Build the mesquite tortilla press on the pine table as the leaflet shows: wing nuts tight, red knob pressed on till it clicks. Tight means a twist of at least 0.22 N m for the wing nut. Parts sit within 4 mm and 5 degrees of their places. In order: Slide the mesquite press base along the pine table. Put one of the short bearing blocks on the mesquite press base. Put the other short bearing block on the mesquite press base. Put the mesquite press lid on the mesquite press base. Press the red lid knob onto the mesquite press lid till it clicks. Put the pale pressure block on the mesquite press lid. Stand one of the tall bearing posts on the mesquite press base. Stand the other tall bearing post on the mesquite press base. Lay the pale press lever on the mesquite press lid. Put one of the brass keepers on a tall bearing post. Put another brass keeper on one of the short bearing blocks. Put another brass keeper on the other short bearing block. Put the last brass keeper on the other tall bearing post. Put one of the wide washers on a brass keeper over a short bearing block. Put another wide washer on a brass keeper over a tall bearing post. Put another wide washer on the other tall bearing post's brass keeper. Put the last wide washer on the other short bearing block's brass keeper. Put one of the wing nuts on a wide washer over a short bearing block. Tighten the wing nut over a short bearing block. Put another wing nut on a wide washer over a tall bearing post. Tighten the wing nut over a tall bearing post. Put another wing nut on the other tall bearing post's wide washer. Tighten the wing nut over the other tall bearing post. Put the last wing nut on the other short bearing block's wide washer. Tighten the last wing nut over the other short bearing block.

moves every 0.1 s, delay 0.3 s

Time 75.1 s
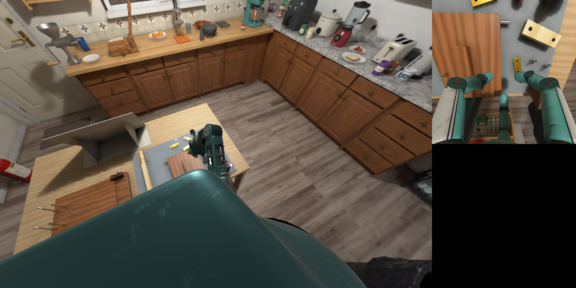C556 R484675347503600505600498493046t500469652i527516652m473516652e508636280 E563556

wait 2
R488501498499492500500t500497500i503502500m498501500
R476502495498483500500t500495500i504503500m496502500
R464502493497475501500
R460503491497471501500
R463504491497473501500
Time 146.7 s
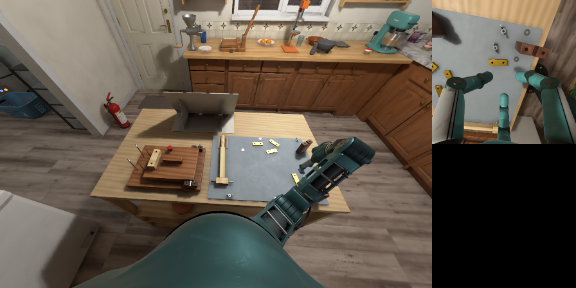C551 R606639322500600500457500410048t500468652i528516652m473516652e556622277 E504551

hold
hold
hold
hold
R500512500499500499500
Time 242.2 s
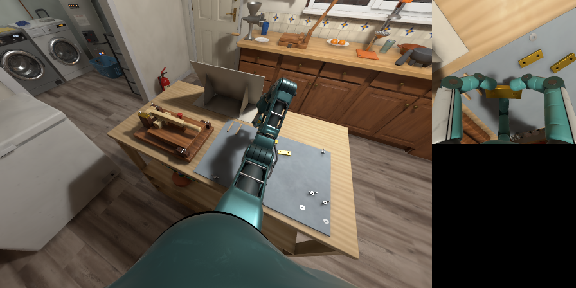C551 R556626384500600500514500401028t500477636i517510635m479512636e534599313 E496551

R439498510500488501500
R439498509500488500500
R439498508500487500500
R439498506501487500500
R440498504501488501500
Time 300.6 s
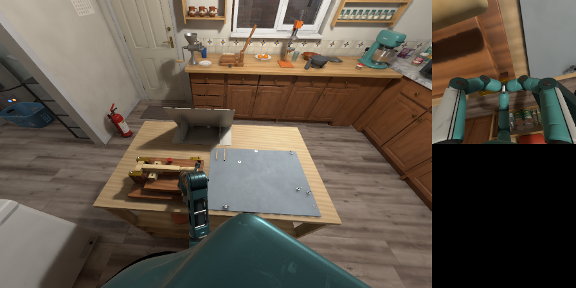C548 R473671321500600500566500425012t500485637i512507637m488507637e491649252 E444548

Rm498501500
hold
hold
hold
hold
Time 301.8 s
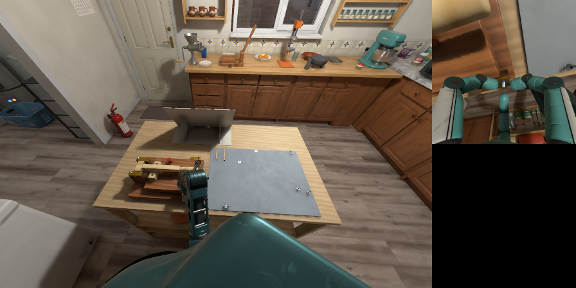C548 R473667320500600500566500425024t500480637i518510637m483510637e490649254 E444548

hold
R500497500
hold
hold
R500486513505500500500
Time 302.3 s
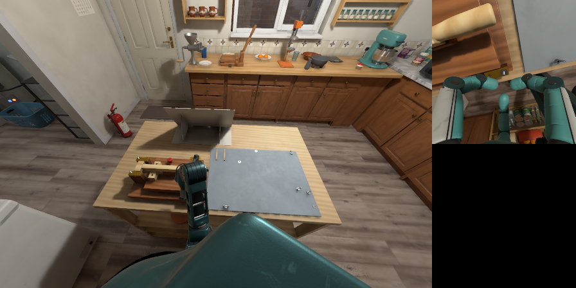C548 R473656320500600500566500425024t500480637i518510637m483510637e490646262 E444548

R502471527510501500500
R509462538511504501500
R517463543509506501500
R527468547505509500500
R534474547502511500500
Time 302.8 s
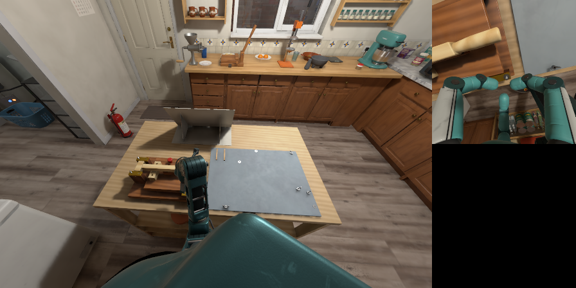C548 R474648328500600509565507425024t500480637i518510637m483510637e489645268 E444548

R542482544498512500500
R548487540495513501500
R552492537493514501500
R554494535493513501500
R556496533494513501500
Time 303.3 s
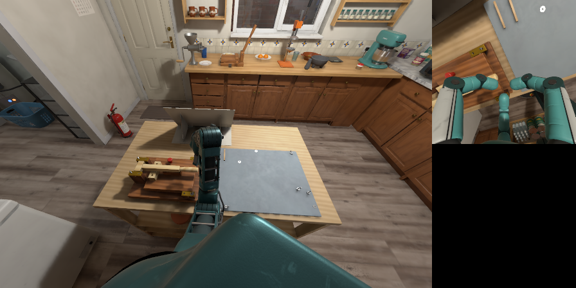C548 R491634351501599512551510414024t500480637i518510637m483510637e495633288 E444548

R556497531496512501500
R557498530498512500500
R556498529499511499500
R549499524500509499500
R539500518501507499500
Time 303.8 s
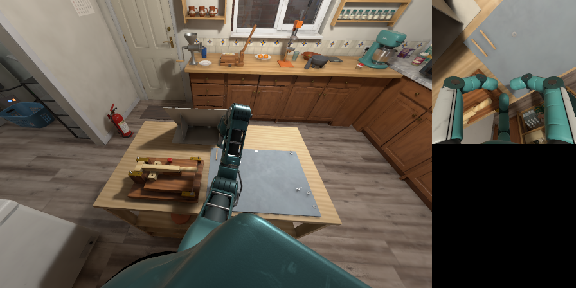C548 R519632369499600500530500405024t500480637i518510637m483510637e509618302 E444548

R521500509
R507500503
hold
R499500500501500500500
hold
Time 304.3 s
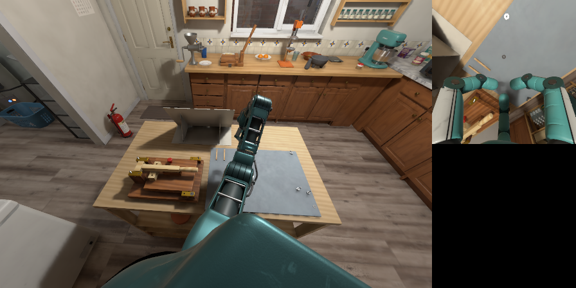C548 R538631378500600499518499402024t500480637i518510637m483510637e520605307 E444548

hold
hold
hold
R499502500
R499506500e500506500
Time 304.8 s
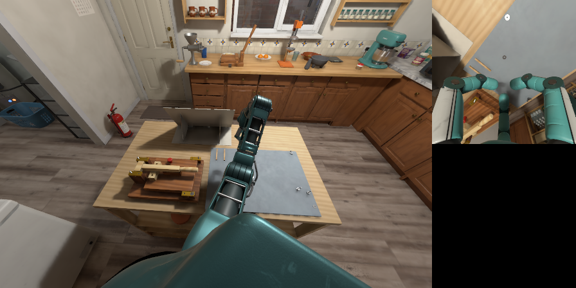C548 R538631378500600500518500402024t500480637i518510637m483510637e520605307 E444548

R500513500e500513500
R500520500e500519500
R500524500e500522499
R500525500e500523499
R500524500e500523500
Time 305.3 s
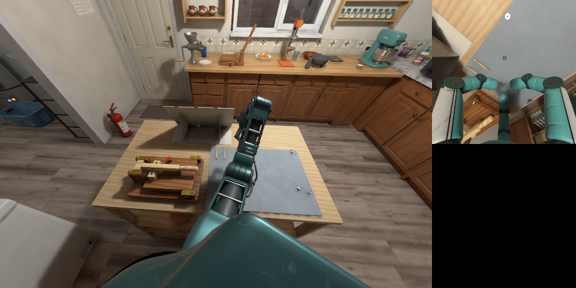C548 R538632378500600500518500402024t500480637i518510637m483510637e520604307 E444548

R500523499e500523500
R500521499e500522500
R500520500e500521500
R500520500e500520501
R500521500e500521500
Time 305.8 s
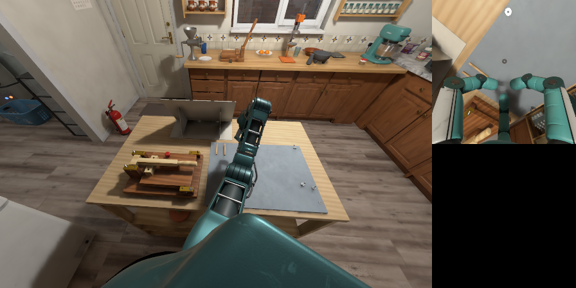C548 R538633378500600500518500402024t500480637i518510637m483510637e520605306 E444548

R500521500e500521500
R500521500e500521500
R500520500e500521500
R499521500e500521500
R499520500e500521500
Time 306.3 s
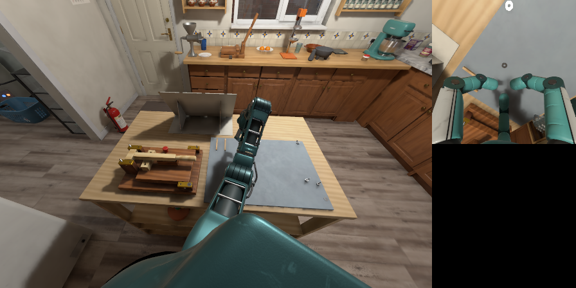C548 R538633378500600500518500402024t500480637i518510637m483510637e520605306 E444548

R500516500e500519501
R500510499e501513502
hold
R500500500
hold
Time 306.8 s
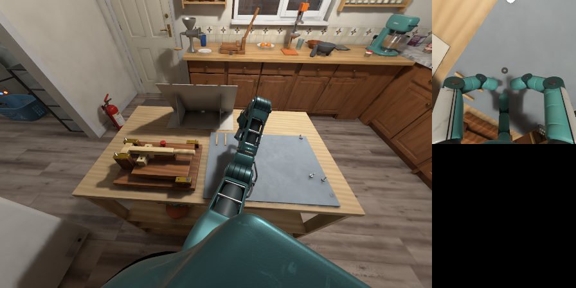C548 R538632378500600500518500402024t500480637i518510637m483510637e520605306 E444548

hold
R500517500500498500500
R501533500499496500500
R501540499499496500500
R501534500
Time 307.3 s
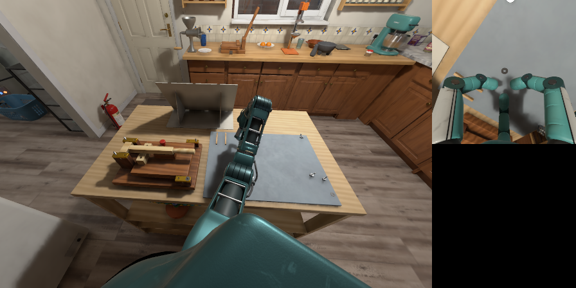C548 R538632378500600500518500402024t500480637i518510637m483510637e520605307 E444548

R501525500501499500500
R500515500
R500506500
hold
hold
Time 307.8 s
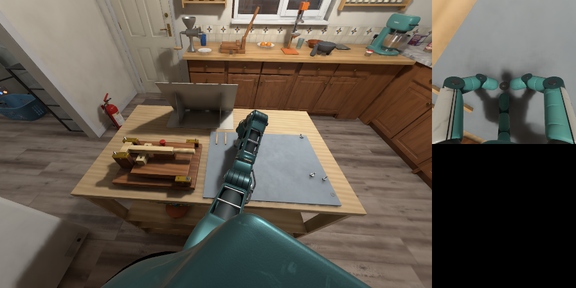C548 R539648378500600500523500403024t500480637i518510637m483510637e519611303 E444548

Rt500506500i496498500m504497500
hold
Ri496498500
Rt500504500i496498500m504498500
Rt500504500i496498500m504498500
Rt500504500i496498500m504498500
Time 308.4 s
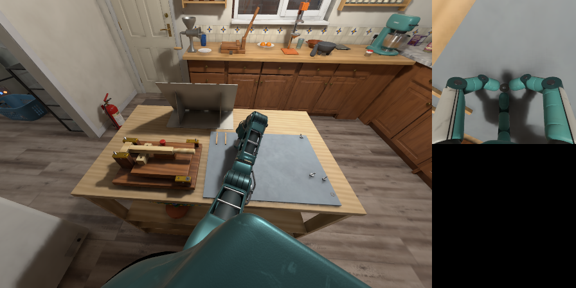C548 R539649378500600500523500403017t500484636i515509636m486508636e519612303 E444548

R500503499499500500500t500500498i498499498m502499498
Rt500502497i495497496m505497496
R500503500
Ri496498497m504498497
hold
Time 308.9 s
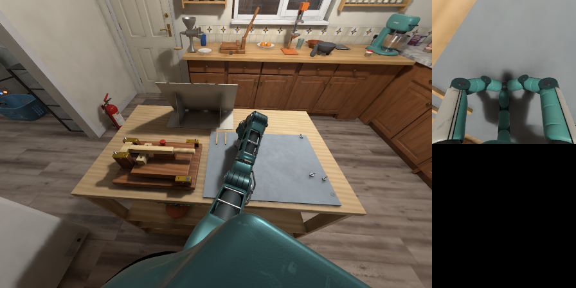C548 R539649378500600500523500403012t500487637i513507637m488507637e519612303 E444548

hold
hold
hold
R500500500
R500496500
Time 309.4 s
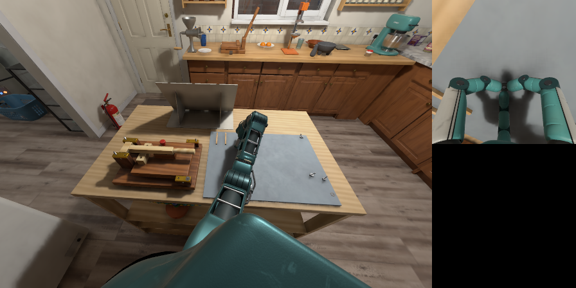C548 R539649378500600500523500403012t500486636i513508636m488507636e519612303 E444548

R500488500
R500477500
R500470500
R499468499
R499474500
R500487500
hold
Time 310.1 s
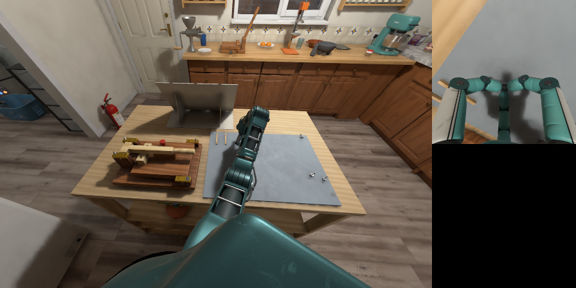C548 R539641378500600500523500403012t500486636i513508636m488507636e520609305 E444548

hold
hold
R488485502500497500500
R474471504500494500500
R456467506500491500500
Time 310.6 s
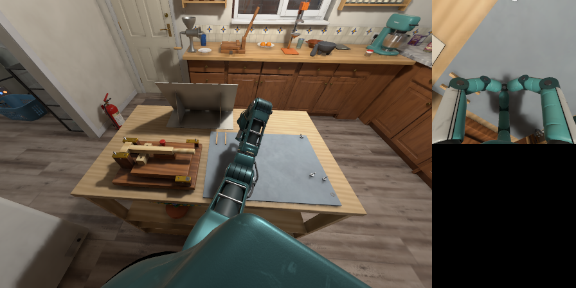C548 R538634378500600500523500403012t500486636i513508636m488507636e520606306 E444548

R443474506500489500500
R436480505500487500500
R434483504500487500500
R434487502500486500500
R433489500500486500500
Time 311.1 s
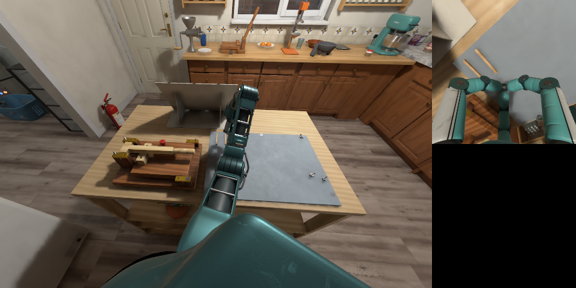C548 R519622380500600500536500407012t500486636i513508636m488507636e513602311 E444548

R433491497499486501500
R433491495499486501500
R434492493500486500500
R433493492500486500500
R433495490500486501500
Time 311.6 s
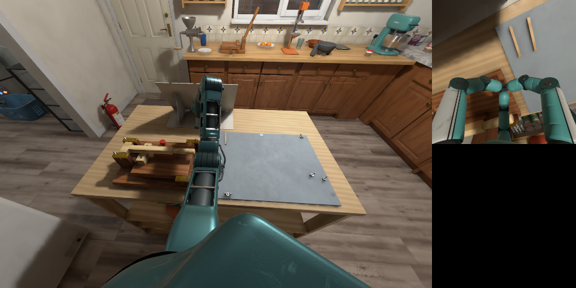C548 R485616380500600499558499419012t500486636i513508636m488507636e495600315 E444548

R434496487500485501500
R435496485500485500500
R435496483500486500500
R435497482500486501500
R436498479500486501500
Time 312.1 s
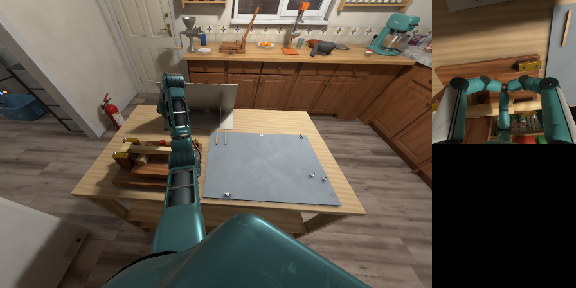C548 R450613375500600500577499436012t500486636i513508636m488507636e477597314 E444548

R437497477500486501500
R439498476500487500500
R446499477500488500500
R458499481500491501500
R476500489500494501500
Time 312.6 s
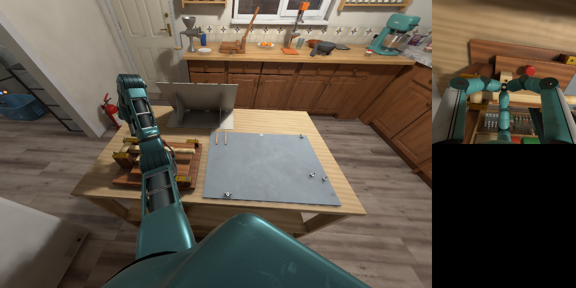C548 R417611364500600500591499458012t500486636i513508636m488507636e458593310 E444548

R492500496
hold
hold
hold
hold
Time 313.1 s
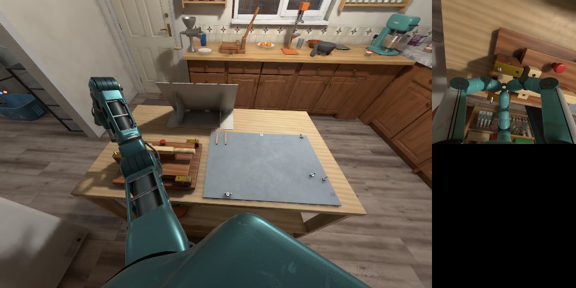C548 R402611358501600500595499469012t500486636i513508636m488507636e448589306 E444548

R495501507
R491502513
R491505512
R494508508
R497509504501501501500
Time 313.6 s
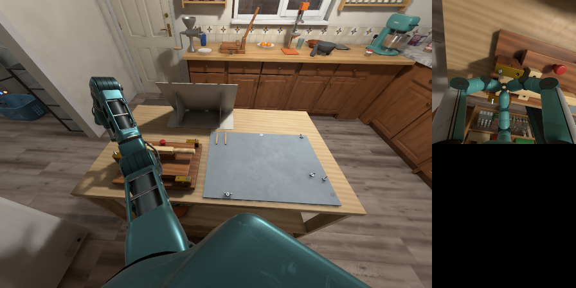C548 R401612360500600500595500469012t500486636i513508636m488507636e448589306 E444548

R499507502
R500507501
R500507500
hold
hold
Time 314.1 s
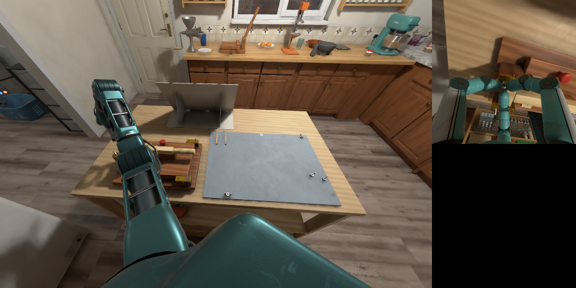C548 R399615363500600500595500468012t500486636i513508636m488507636e448586307 E444548

hold
hold
R500503500
R500506500
R500507500
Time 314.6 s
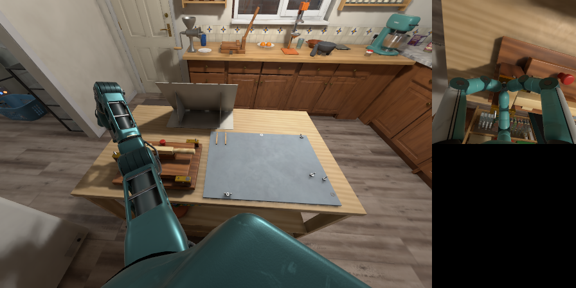C548 R399617363500600500595500468012t500486636i513507636m488507635e448587306 E444548

R499506500i496496497
Ri496496497
Ri496496497
Ri496496497
Ri496496497
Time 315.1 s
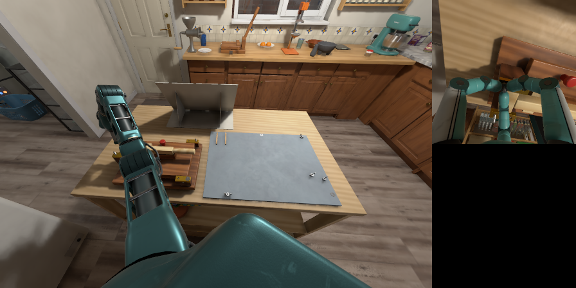C548 R399619362500600500595500468012t500486636i513507636m488507635e448588306 E444548

Rt500502499i497497498m502498499
Rt500501500i499499500m501499500
Rt500499500i501500500m499500500
Rt500498500i501501500m499501500
Rt500497500i502501500m498501500
Rt500496500i503502500m497502500
Rt500495500i503502500m496502500
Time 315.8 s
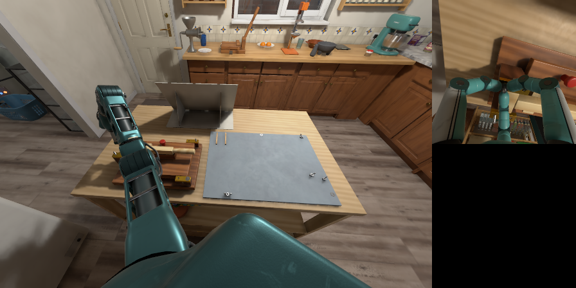C548 R398619363499600500595501468012t500486636i513508636m488507636e448589306 E444548

hold
Ri502501500
hold
hold
hold
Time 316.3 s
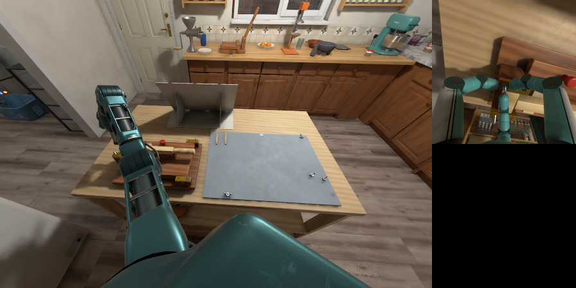C548 R398619363500600500595501468023t500480636i517510636m483510636e448589306 E444548

R500499500
R500495500
R500490500
R500482500
R501474500
R500469500
R500471500
R500481500
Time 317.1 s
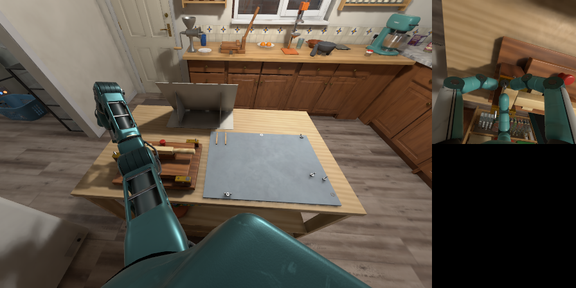C548 R398616363500600500595501468024t500480636i518510636m483510636e448586306 E444548

hold
R500499500
hold
R503500501
R518500506500503500500
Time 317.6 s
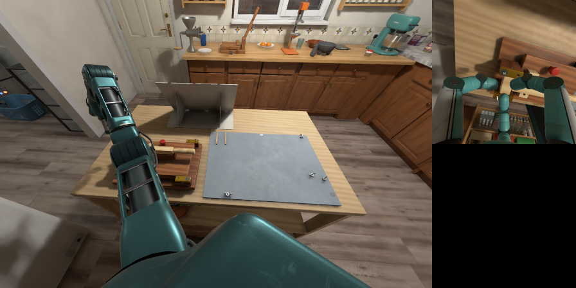C548 R398604363500600500595501468024t500480636i518510636m483510636e447578308 E444548

R536500513500507500500
R552501518500511500500
R560501519500512500500
R564501517500513500500
R563500515500513499500
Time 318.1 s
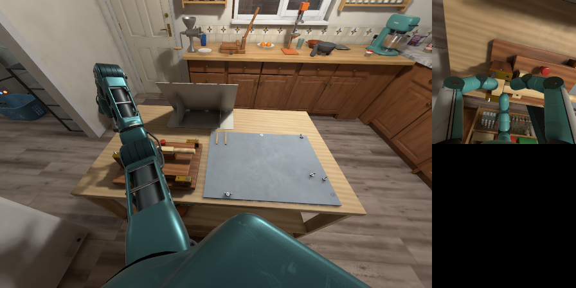C548 R408604366499600500592501462024t500480636i518510636m483510636e451581310 E444548

R564501513500514499500
R564500511500514500500
R565501509501513500500
R566501507501513500500
R566501505501514499500
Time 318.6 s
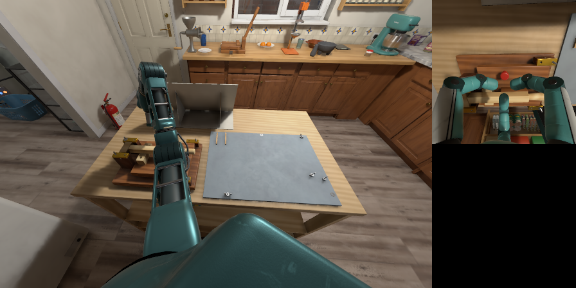C548 R441605374499600501581501441024t500480636i518510636m483510636e468589315 E444548

R565501503501514499500
R565501500501514500500
R565501498502514500500
R566502496501514499500
R565502494501514499500
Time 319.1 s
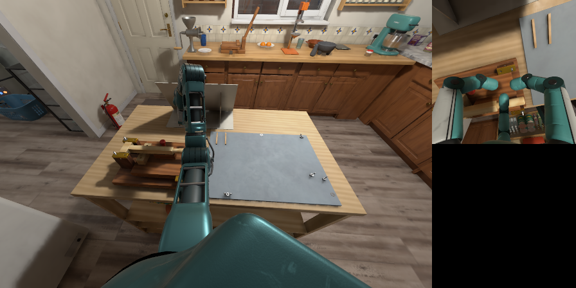C548 R475605378500600503564503423024t500480636i518510636m483510636e487595316 E444548

R564502491500514500500
R564503488500515500500
R564503487500515499500
R564503485500514499500
R563504483500514500500
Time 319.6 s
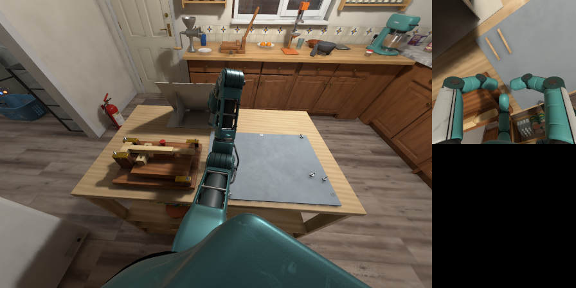C548 R509606375500600505542504409024t500480636i518510636m483510636e506599314 E444548

R562505481499514500500
R562505479499514500500
R561505477499514500500
R560506474499514500500
R559507472499514500500
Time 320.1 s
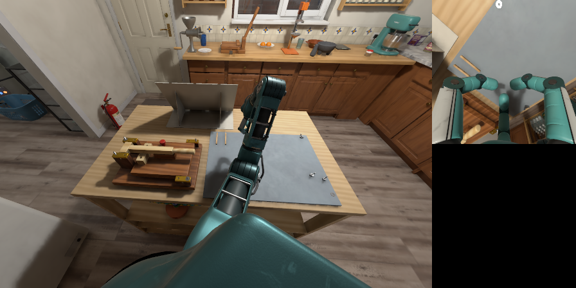C548 R542608366502600504517504402024t500480636i518510636m483510636e524601307 E444548

R558508470499514500500
R557508468499514500500
R556508466498514500500
R554508465499514500500
R553510464499514501500
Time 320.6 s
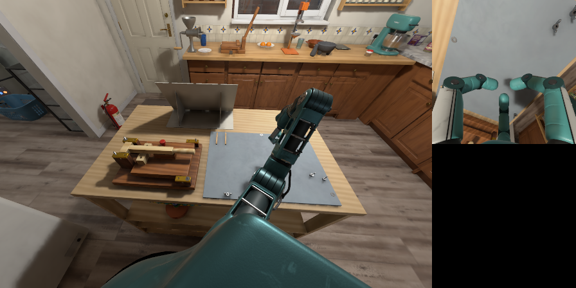C548 R573612352501600502492502400024t500480636i518510636m483510636e540601298 E444548

R552511462499513500500
R551512460500513500500
R549513459500513500500
R547517458500512500500
R544520459500512499500
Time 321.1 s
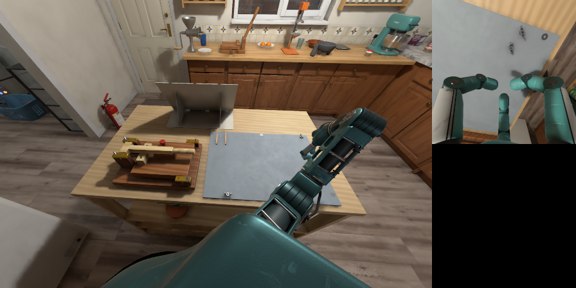C548 R601617333500600500468500405024t500480636i518510636m483510636e553600286 E444548

R535527465500510499500
R525528474500507499500
R513520486
hold
hold
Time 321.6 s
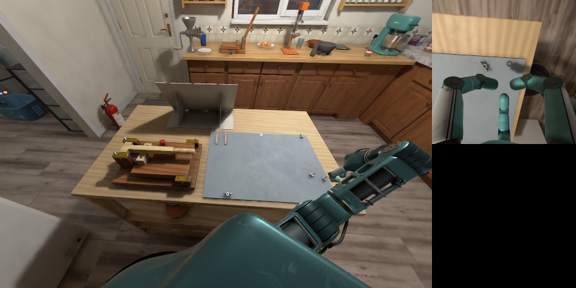C548 R622628314499600500450500414024t500480636i518510636m483510636e561600273 E444548

hold
hold
R500516499
R500532499
R500539499
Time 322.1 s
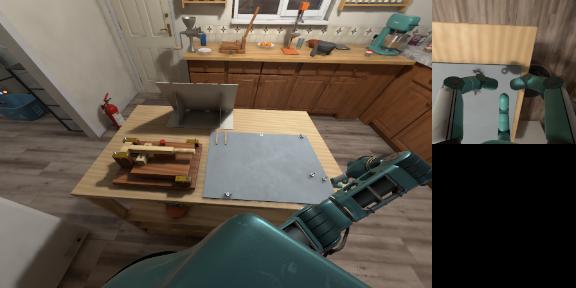C548 R625631311500600500448500414024t500480636i518510636m483510636e562602270 E444548

R501533500
R500525500500500500500
R500515500
hold
hold
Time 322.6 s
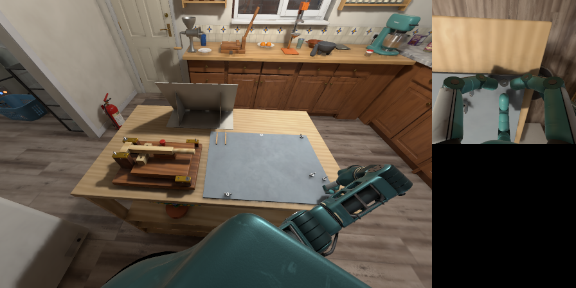C548 R625646311500600500448500414024t500480636i518510636m483510636e559607269 E444548

R500501500m499500501
hold
Rt500503501i498499501m502499501
Rt500505501i496498501m504498501
hold
Rt500504500i496497500m504497500
Rt500504500i495497500m505497500
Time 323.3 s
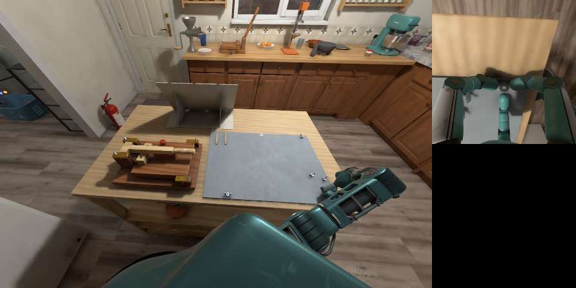C548 R625649311500600500448500414021t500481636i517510636m484509636e559609268 E444548

Rt500504500
Rt500500499i499499499m501499499
Rt500502497i496498496m504498496
Rt500503497i495497496m505497496
Rt500503498
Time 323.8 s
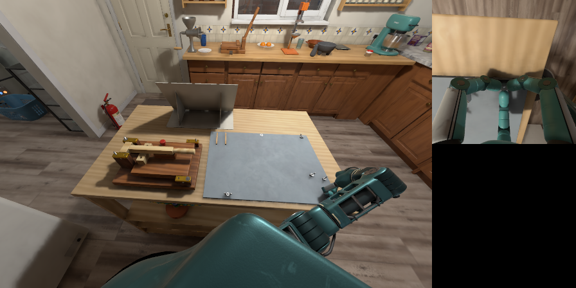C548 R625648311500600500448500414012t500486638i513507638m488507638e559609269 E444548

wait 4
R499501500
R499497500
R499492500
R500482500
R500474500
R500469500
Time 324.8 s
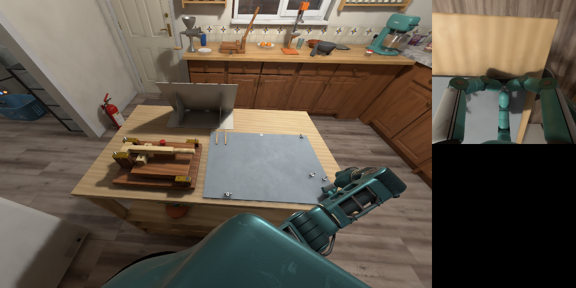C548 R625648311500600500448500414012t500486636i513507637m488507637e558609268 E444548

R500469500
R500480500
hold
R500500500
hold
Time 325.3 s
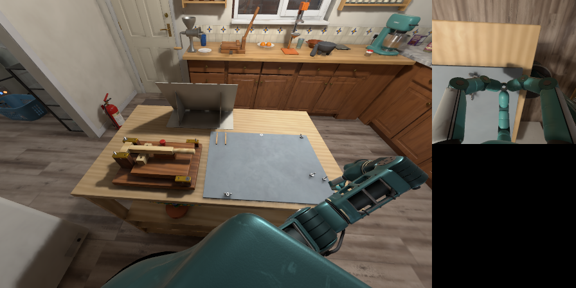C548 R625635311500600500448500414012t500486636i513507637m488507637e561604270 E444548

hold
B500500507
B500500520
B500500537
R499500501 B500500551
B500500562
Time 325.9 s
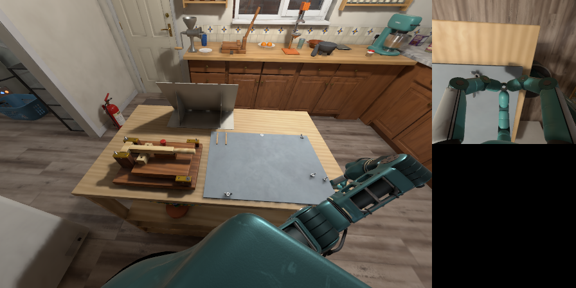C548 R625634311500600500448500414012t500486636i513507637m488507637e562603269 E444548

R498500501 B500500570
B500500575
R499500500500499500500 B500500576
R500500500 B500500574
B500500569
